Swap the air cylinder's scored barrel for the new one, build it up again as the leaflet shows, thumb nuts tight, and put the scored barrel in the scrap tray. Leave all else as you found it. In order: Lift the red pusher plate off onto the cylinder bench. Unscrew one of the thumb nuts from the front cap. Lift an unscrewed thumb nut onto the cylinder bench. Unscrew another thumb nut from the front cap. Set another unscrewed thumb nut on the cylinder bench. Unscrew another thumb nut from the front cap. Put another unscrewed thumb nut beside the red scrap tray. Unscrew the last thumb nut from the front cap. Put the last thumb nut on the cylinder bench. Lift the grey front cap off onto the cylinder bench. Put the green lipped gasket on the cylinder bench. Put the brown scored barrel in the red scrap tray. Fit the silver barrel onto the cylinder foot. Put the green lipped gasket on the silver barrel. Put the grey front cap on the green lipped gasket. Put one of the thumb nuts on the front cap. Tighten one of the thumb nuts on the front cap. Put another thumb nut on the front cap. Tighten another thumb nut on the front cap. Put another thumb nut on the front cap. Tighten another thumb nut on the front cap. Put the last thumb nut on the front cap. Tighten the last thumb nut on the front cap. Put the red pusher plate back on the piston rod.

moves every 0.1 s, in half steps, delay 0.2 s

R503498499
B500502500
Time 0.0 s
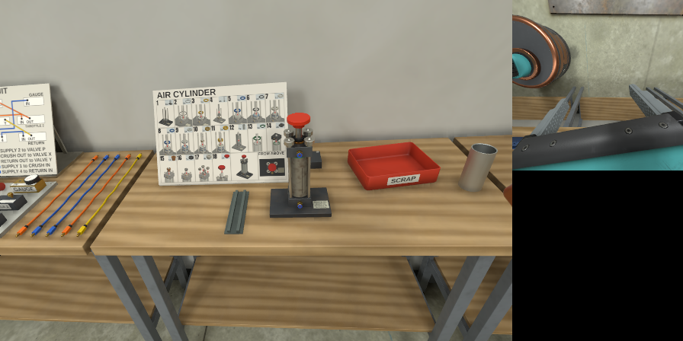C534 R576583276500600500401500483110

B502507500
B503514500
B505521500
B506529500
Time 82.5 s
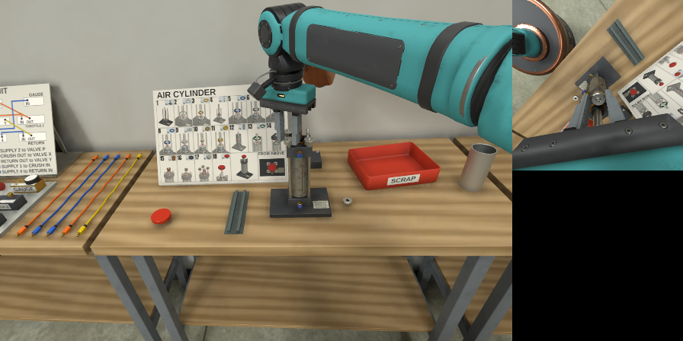C534 R511582398500600500431500572028

R500498504500648500500
R501498503498608499497
R501498498498520499500
R502498497498434499492
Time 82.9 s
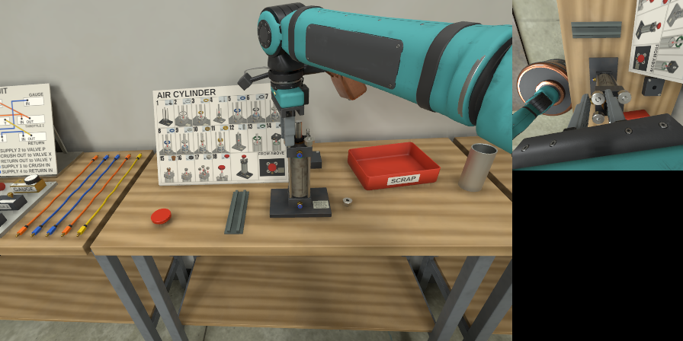C534 R511582398500600501506499600028

R501498494500378500500
R504498493500358500500
R504498493502352501500
R504498493500352500494
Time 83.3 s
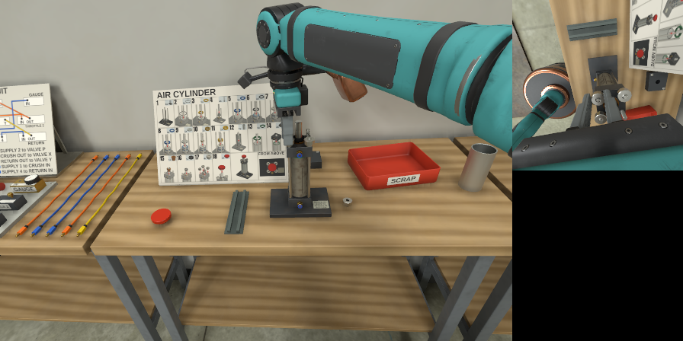C534 R511582398500600500477500597023

R506498494502350501500
R505498496500352500500
R507498497502354501500
R507498497500390500490
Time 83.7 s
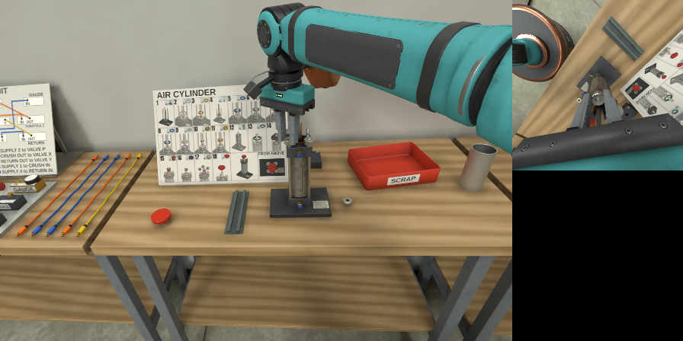C534 R511582397500600500412500548022

R504498498499472502500
R501498498499556502510
R498498499500614500506
R497498501500638500500
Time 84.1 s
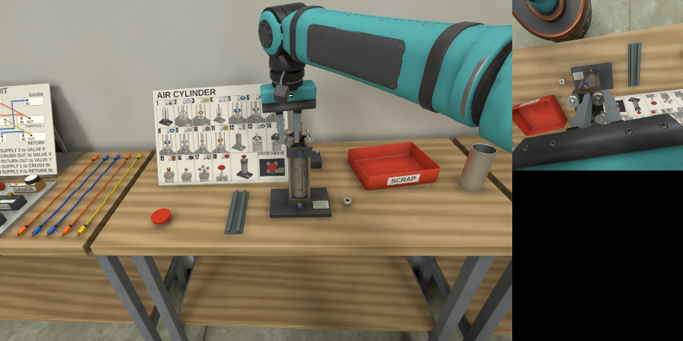C534 R512582397500600500400500501023

R496498500500646500500
R497498501500648500500
R499496502500650500500
R501496503500650500500
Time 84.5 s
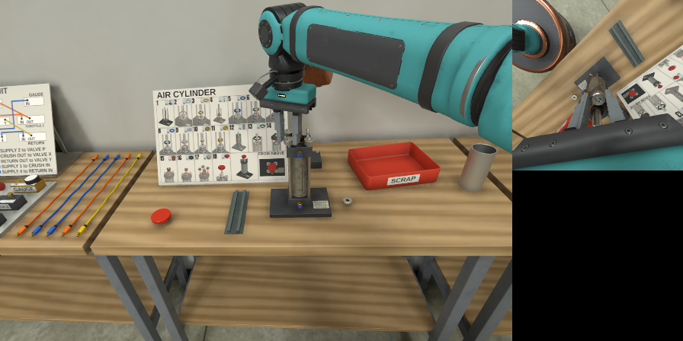C534 R511582398500600500427500569028

R500498504498650499500
R501498503498622499497
R500498500498538499500
R500498496500450500493
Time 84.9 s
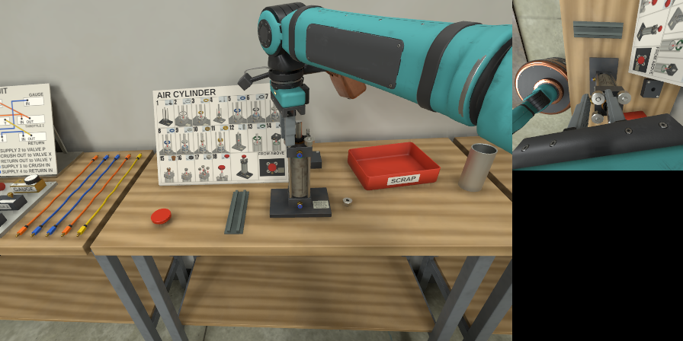C534 R511582398500600501502499600027

R501498494500386500500
R501498494500360500500
R504498493500352500500
R504498493502350501494
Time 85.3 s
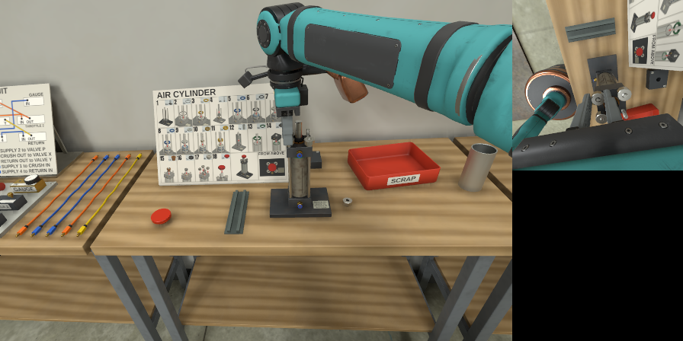C534 R511582398500600500481500598023

R506498494502350501500
R505498496500364500500
R505498496500406500500
hold
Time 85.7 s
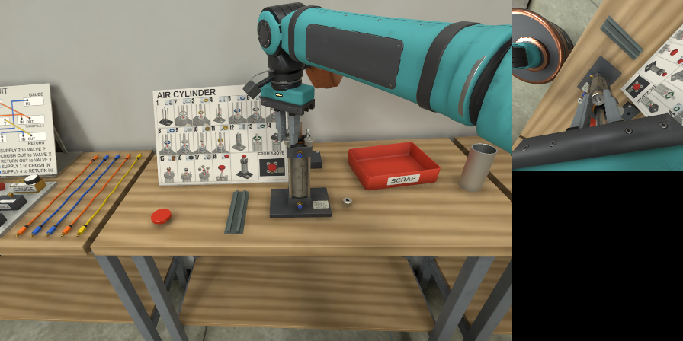C534 R511582397500600500415500552022

hold
hold
hold
R504498498500456500500
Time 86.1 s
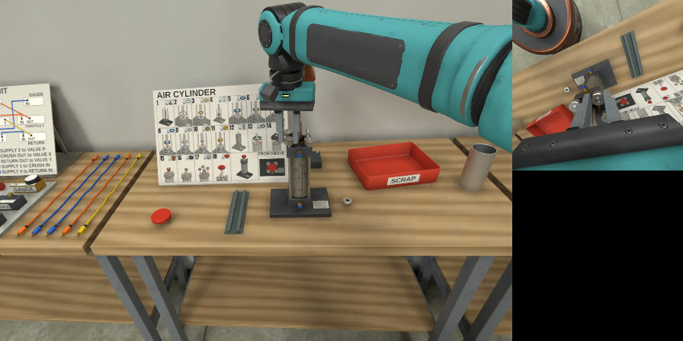C534 R512582397500600500403500524022

R504498498500422500490
R504498498500456500500
R501498498500528500510
R498498499500598500506
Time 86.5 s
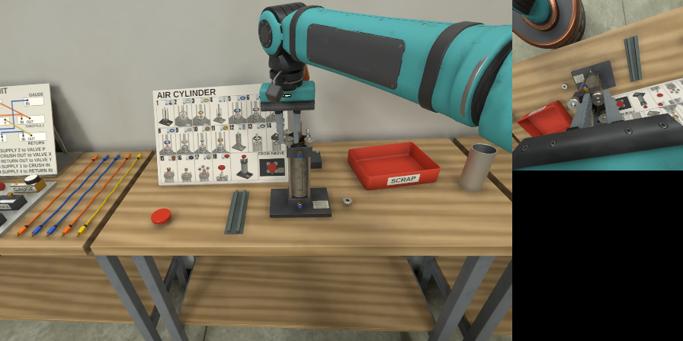C534 R512581397500600500400500499022

R498498499500632500500
R497498501500646500500
R497498501500648500500
R496498502500648500500
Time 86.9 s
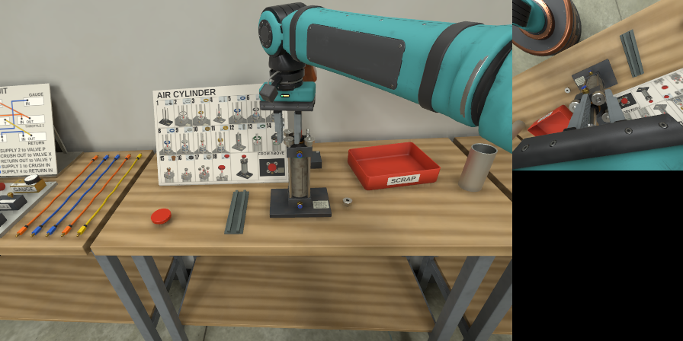C534 R512582397500600500411500545028

R498498503500648500500
R501498503500650500500
R501498503500644500497
R502498501500574500500
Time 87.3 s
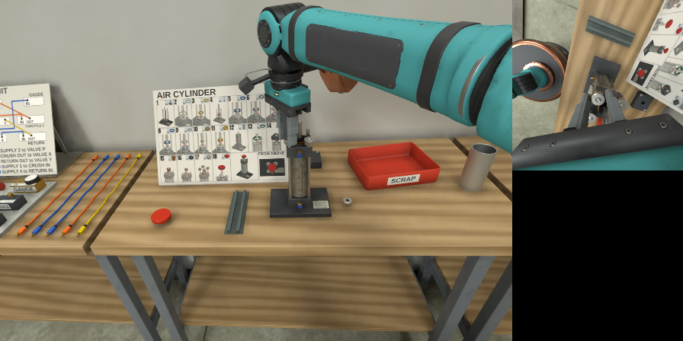C534 R511582398500600501473499596028

R501498498498484499493
R501498494498406499500
R501498494500368500500
R504498493500354500500
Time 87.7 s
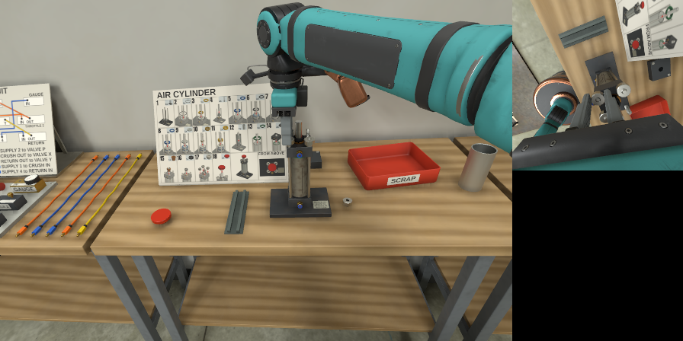C534 R511582398500600500507500600024

R504498493502350501494
R506498494500350500500
R506498494500350500500
R507498497500354500500
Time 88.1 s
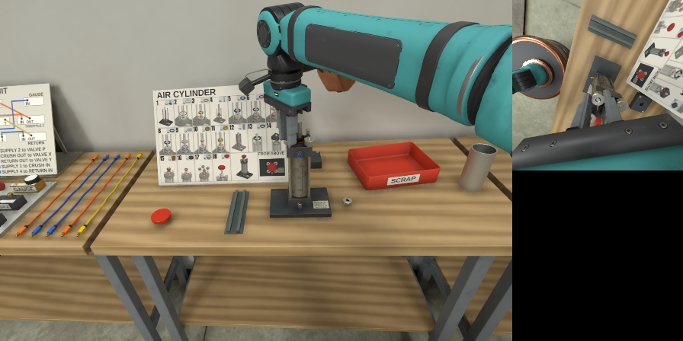C534 R511582398500600500433500574022

R507498497502358501490
R504498498499420502500
R501498498500506500510
R499498497500584500506
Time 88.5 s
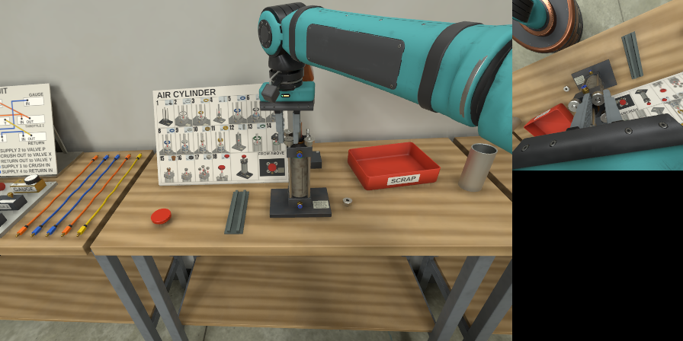C534 R512582397500600500400500503022

R498498499502628501500
R497498501502644501500
R497498501500648500500
R497498501500650500500
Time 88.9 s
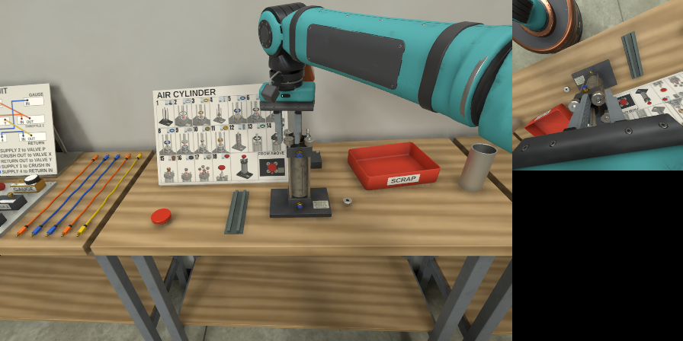C534 R512582397500600500409500541028

R499496502500650500500
R501496503500650500500
R501498503499648502497
R501498503497590501500
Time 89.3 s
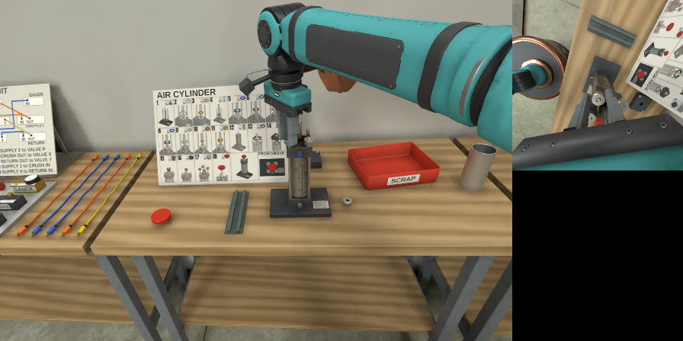C534 R511581398500600501470499595028

R501498498498500499493
R500498496498418499500
R501498494500372500500
R501498494500356500500
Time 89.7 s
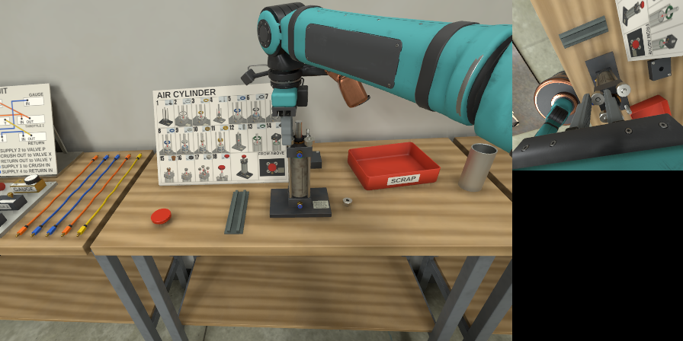C534 R511582398500600500510500600023

R504498493502352501494
R504498493502350501500
R506498494502352501500
R506498494500352500500
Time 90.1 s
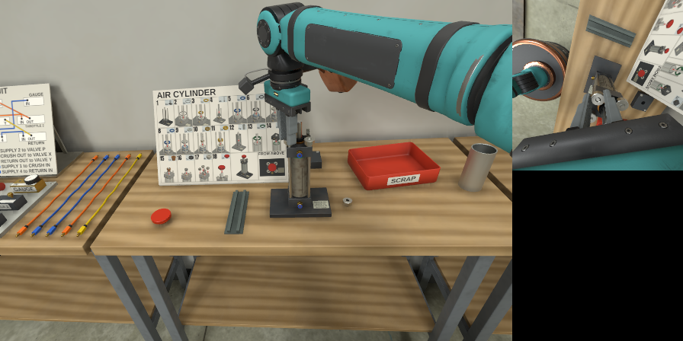C534 R511581398500600500436500577022

R507498497500354500500
R505498496500404500490
R502498497499490502500
R499498497499572502510
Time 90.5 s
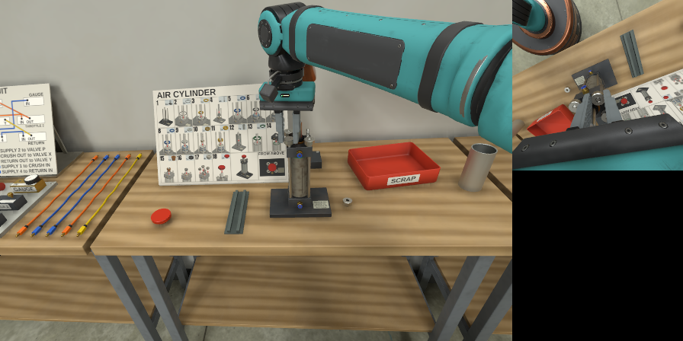C534 R512581397500600500400500506022

R498498499500622500506
R498498499500642500500
R497498501500648500500
R497498501500648500500
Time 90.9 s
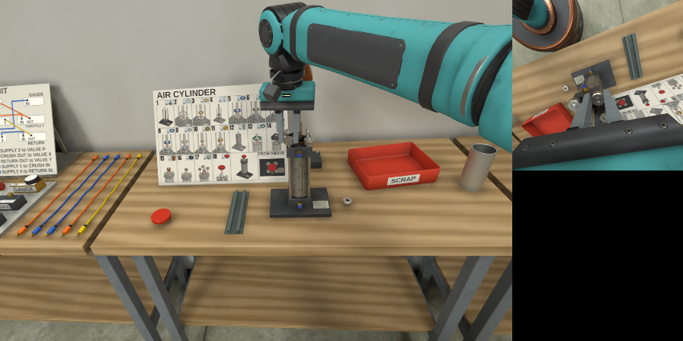C534 R511581397500600500407500538022

R499498502500650500500
R501498503500650500500
R501498503500650500500
R501498503500606500497
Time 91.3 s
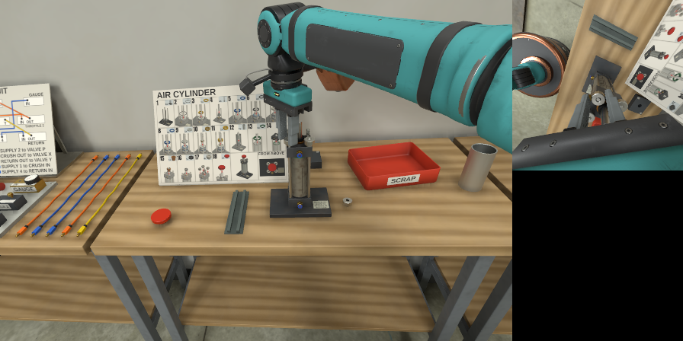C534 R511581398500600501466499594028

R501498498498520499500
R502498497498434499493
R501498494500378500500
R502498492500358500500
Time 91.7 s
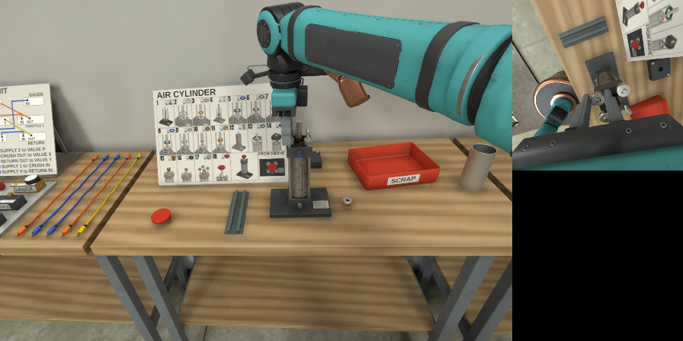C534 R511581398500600500512499599024

R504498493500352500500
R504498493500350500492
R506498494500350500500
R506498494500352500500
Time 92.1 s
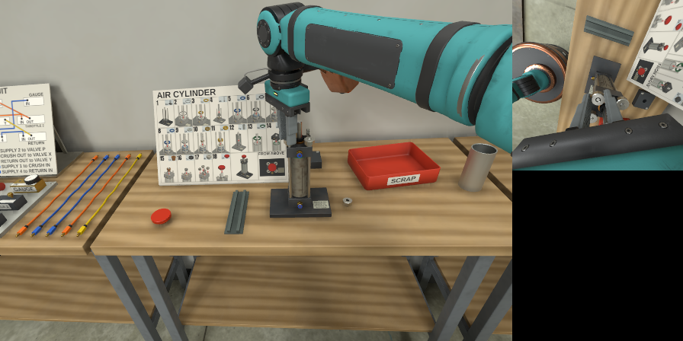C534 R511581398500600500440500580024

R507498497500354500500
R507498497500390500508
R504498498499472502500
R499498497499556502510
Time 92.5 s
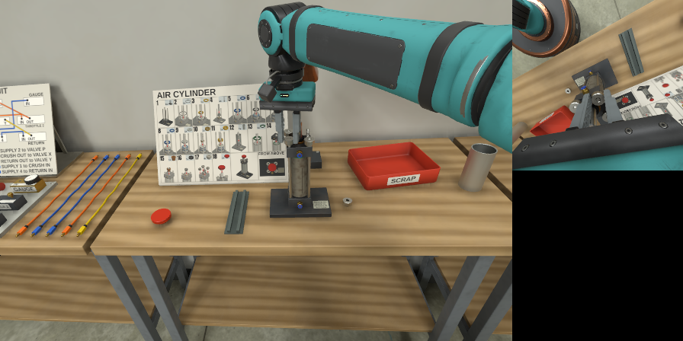C534 R512581397500600500400500510024

R498498499500614500505
R496498500500638500500
R497498501500646500500
R497498501500648500500
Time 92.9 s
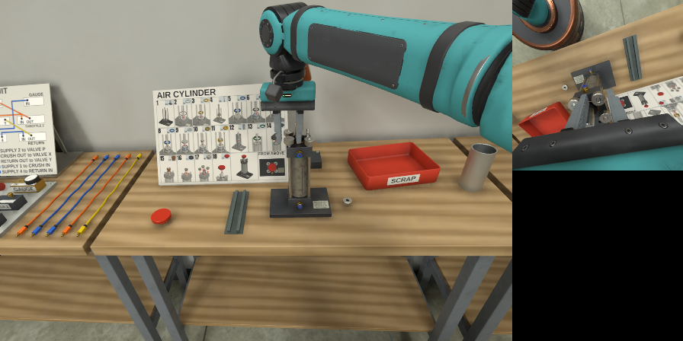C534 R512581397500600500406500534029

R499498502500650500500
R501498503498650499500
R500498504498650499500
R501498503498622499496
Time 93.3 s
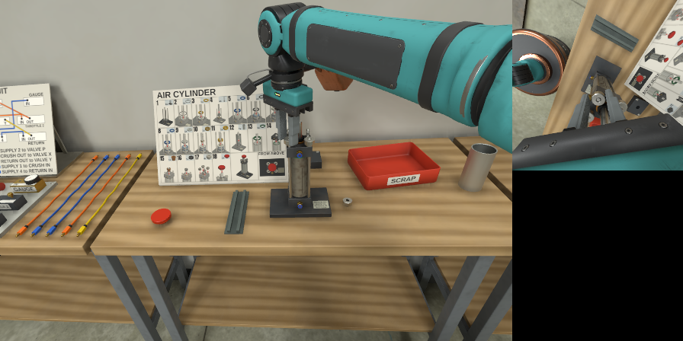C534 R511581398500600501462499592029

R500498500500538500500
R502498497500450500493
R501498494500386500500
R501498494500360500492
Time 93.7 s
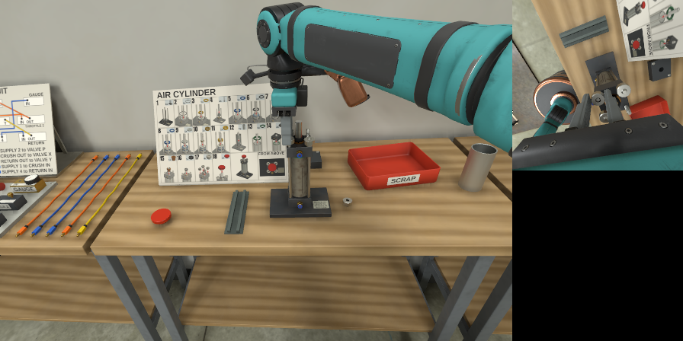C534 R511582398500600500514500599024

R504498493500352500500
R504498493500352500500
R506498494500352500500
R505498496500364500500
